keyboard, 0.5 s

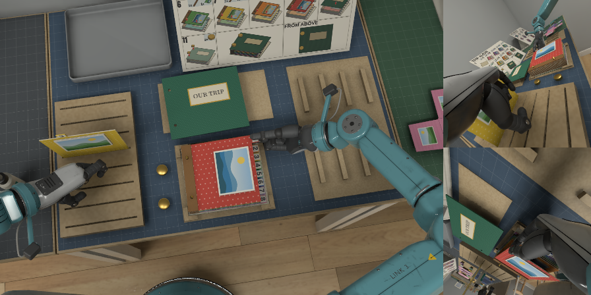R 77 924 310, -100 -1 2, -1 100 -2, 0, tips 15 42 124, 17 52 125, 6 45 63. L -266 897 197, 30 94 16, -67 33 -67, 27, tips 16 -18 107, 16 -77 107, 6 -43 74. Base. Camera 979, 0 95 30, 100 0 0

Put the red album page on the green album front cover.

R> k8 thumb 0 0 -1 L> x1
